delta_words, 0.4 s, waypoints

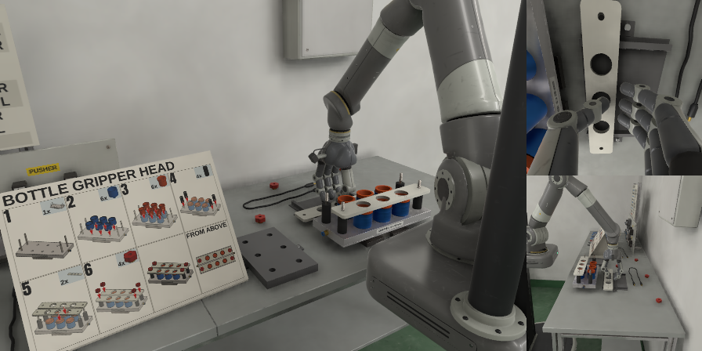R 200 480 1076, -2 100 4, -47 -4 88, 15, tips 0 -20 175, 30 18 178, 0 18 178, -30 18 178. Base. Camera 524, -1 36 93, 100 4 0

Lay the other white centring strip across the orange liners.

R down 17 away 1 tipaway 0 close 1t500500500i500500500m500500500r500500500 B500500500
